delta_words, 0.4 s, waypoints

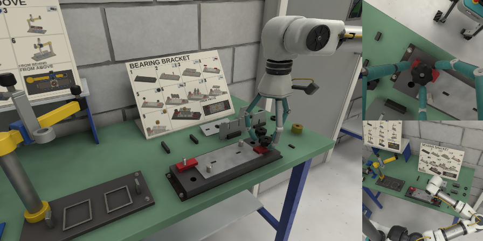R 235 339 504, 0 100 0, -89 0 -45, 52, tips 0 -32 199, 28 16 199, -28 16 199. Base. Camera 1225, -3 46 89, 100 6 0

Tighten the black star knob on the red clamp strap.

R right 0 ccw 62 close 1t500501500i500500500m500500500 B500500500
